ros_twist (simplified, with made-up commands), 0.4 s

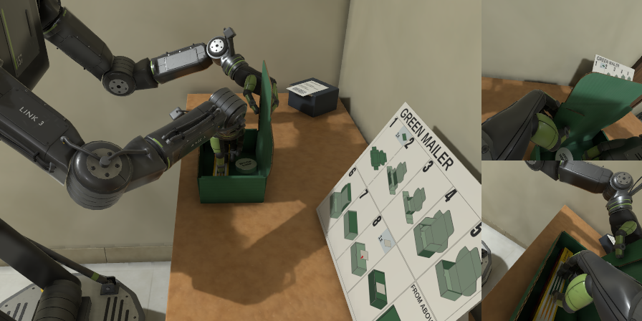R 498 -23 850, 0 1 -100, 9 100 1, 29, tips 15 25 124, 21 68 125, 4 70 125, -13 70 122, -27 72 109. L 608 68 944, -7 -84 -53, -100 6 3, 2, tips 16 -33 122, 23 -50 123, 5 -51 123, -12 -52 120, -28 -53 110. Base. Camera 440 -937 1422, 10 85 -52, 99 -10 2

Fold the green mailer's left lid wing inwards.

right_twist: {linear: {x: 0.000, y: 0.000, z: 0.000}, angular: {x: 0.00, y: 0.00, z: 0.00}}
right_gripper: {position: 0.031}
right_thumb: {thumb_x: 0.000, thumb_y: -0.002, thumb_z: 0.001}
right_index: {index_x: 0.000, index_y: 0.002, index_z: -0.002}
right_middle: {middle_x: 0.000, middle_y: 0.000, middle_z: 0.000}
right_ring: {ring_x: 0.000, ring_y: 0.000, ring_z: 0.000}
right_little: {little_x: 0.000, little_y: 0.000, little_z: 0.000}
left_twist: {linear: {x: -0.004, y: 0.001, z: 0.000}, angular: {x: 0.00, y: 0.00, z: 0.00}}
left_gripper: {position: 0.000}
left_thumb: {thumb_x: 0.000, thumb_y: 0.015, thumb_z: 0.007}
left_index: {index_x: 0.001, index_y: -0.011, index_z: 0.008}
left_middle: {middle_x: -0.001, middle_y: -0.006, middle_z: 0.007}
left_ring: {ring_x: 0.000, ring_y: -0.003, ring_z: 0.001}
left_little: {little_x: -0.002, little_y: -0.001, little_z: 0.001}
cmd_vel: {linear: {x: 0.000, y: 0.000}, angular: {z: 0.000}}
